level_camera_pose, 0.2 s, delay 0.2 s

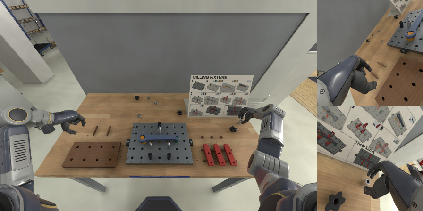R 568 634 480, 0 100 0, 26 0 96, 32, tips 15 23 124, 23 70 125, 7 71 126, -10 40 66, -21 39 60. L -398 493 321, 0 100 0, -44 0 -90, 20, tips 15 -22 124, 15 -71 126, 6 -43 74, -10 -40 66, -21 -39 59. Base. Head 0 46. Camera 1531, 0 72 70, 100 0 0
R642659370500600500526500596032t500500500i500500500m500500500r500500500l500500500 L400623330500600500456500410020t500500500i500500500m500500500r500500500l500500500 B500500500 E500500

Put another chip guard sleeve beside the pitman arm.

R642661370500600500526500596032t499501500r500500499 Ll499500500
